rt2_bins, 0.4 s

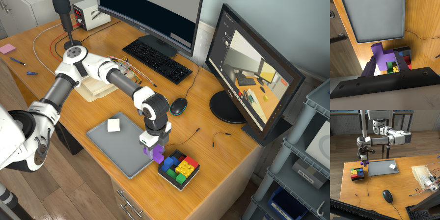R 580 -202 862, 0 0 -100, 100 5 0, 49. Base. Camera 183 -597 1661, 51 46 -73, 68 -73 2

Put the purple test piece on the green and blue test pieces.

0 141 85 122 127 128 126 169 128 128 128
